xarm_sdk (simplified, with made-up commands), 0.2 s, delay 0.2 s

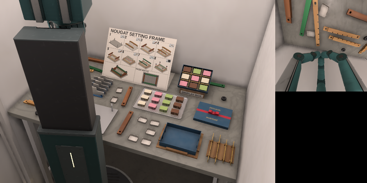R 523 217 184, -2 15 -99, -84 53 9, 2, tips 0 -11 149, 7 4 149, -7 4 148. Base. Camera -887 -339 1012, 77 6 -63, 7 -100 0
arm.set_servo_cartesian([523.1, 216.9, 183.5, 174.5, 6.5, -122.8])
arm.set_gripper_position(11)
arm.move_thumb(0.0, -10.7, 149.2)
arm.move_index(7.4, 4.3, 148.7)
arm.move_middle(-7.3, 4.2, 148.5)
base.move(0.0, 0.0, 0.0)

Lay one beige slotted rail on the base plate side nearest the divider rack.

arm.set_servo_cartesian([528.6, 192.8, 168.6, 176.8, 5.3, -114.8])
arm.set_gripper_position(274)
arm.move_thumb(0.0, -32.6, 152.5)
arm.move_index(27.8, 16.4, 152.3)
arm.move_middle(-27.7, 16.3, 152.0)
base.move(0.2, 0.0, 0.0)
